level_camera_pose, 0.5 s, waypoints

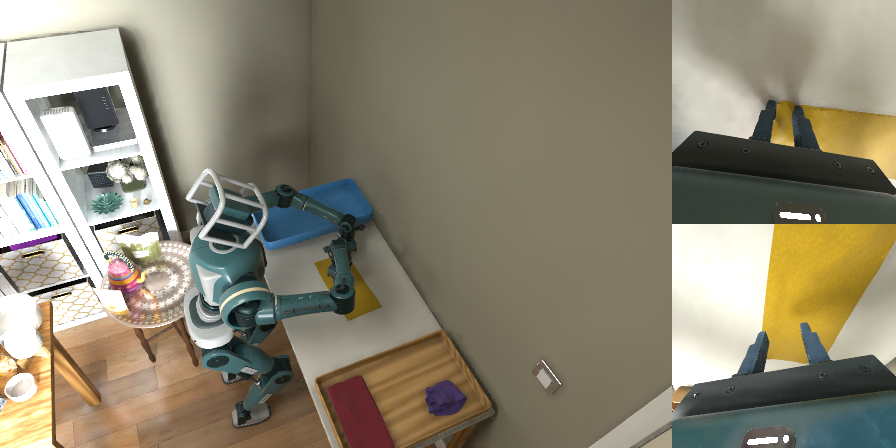R 90 1604 1155, 9 99 -8, 61 1 79, 45. L 120 1678 1360, 2 100 -5, 40 -5 -92, 25. Base. Camera 2451, 3 73 68, 100 -4 0
R522901539509599492561501579045 L530919590502600495540495408025 B500500500

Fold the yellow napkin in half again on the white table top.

R510902550516598493529502596045 L531920589503600492540492409010
